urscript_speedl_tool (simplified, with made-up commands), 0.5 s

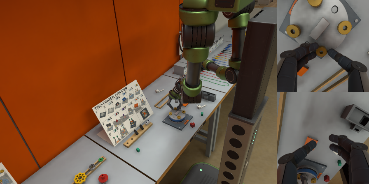R 332 962 1420, 0 100 0, 99 0 -16, 27, tips 0 -23 146, 12 21 146, -12 22 146. L 172 1006 1247, 0 100 0, -100 0 8, 22, tips 0 20 144, 12 -18 146, -12 -21 147. Base. Camera 1883, -6 56 83, 99 10 0

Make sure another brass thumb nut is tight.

right: speedl(in_tool([0.000, 0.000, 0.000, 0.00, 0.00, 0.00]), a=5)
right: rq_move(201)
right: set_thumb([0.000, 0.000, 0.000])
right: set_index([0.000, 0.000, 0.000])
right: set_middle([0.000, 0.000, 0.000])
left: speedl(in_tool([0.033, -0.047, -0.029, 0.00, -0.02, -0.79]), a=5)
left: rq_move(202)
left: set_thumb([0.000, 0.006, 0.002])
left: set_index([0.000, -0.008, 0.000])
left: set_middle([0.000, -0.003, 0.000])
set_base([0.000, 0.000, 0.000])
